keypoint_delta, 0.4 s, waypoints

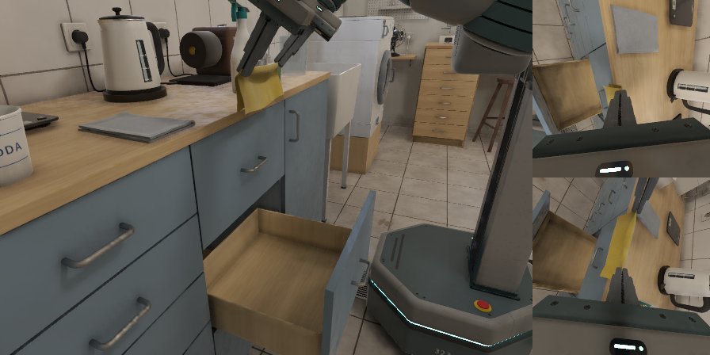R 35 80 913, -64 72 -25, -76 -60 24, 2. L -46 80 741, -50 83 24, -75 -55 37, 3. Camera 1085, -1 41 91, 100 2 0

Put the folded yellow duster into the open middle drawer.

R535562468505502496511509494 L532562468515511494510504497
